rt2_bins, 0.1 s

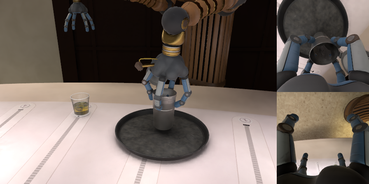R 660 -573 1322, 0 0 -100, 0 100 0, 195, tips 0 -110 179, 109 0 179, 0 109 179, -109 0 179. L 860 463 1134, -6 -15 -99, 39 -91 12, 76, tips 0 49 179, 48 1 178, 0 -47 177, -47 1 178. Camera 1405 945 1442, -61 -71 -36, -76 66 -1

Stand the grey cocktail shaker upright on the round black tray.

0 128 128 128 128 128 128 0 128 128 128 128 128 128 128 128 128 128 128 128 128 128 125 128 128 128 175 128 128 128 128 128 128 128 128 128 128 128 128
